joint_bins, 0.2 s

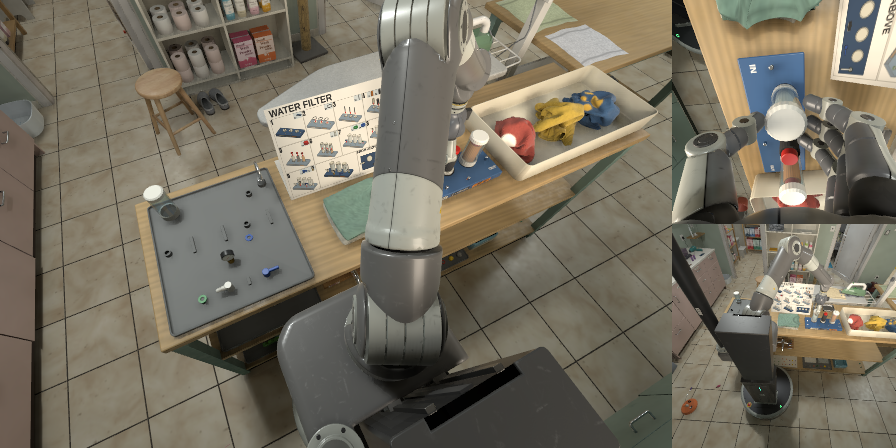R joints 27 48 -29 90 13 58 -73, 478 -444 160, 1 0 -100, 99 -15 1, 54, tips 0 -38 176, 30 33 177, 0 40 179, -30 32 177. Torso joints 902. Base. Head -26 60. Camera 0 127 894, 45 -22 -87, -44 -90 0

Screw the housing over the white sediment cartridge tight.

111 136 103 127 148 139 201 65 128 129 128 128 128 128 128 126 128 128 128 128 128 128 128 128 128 128
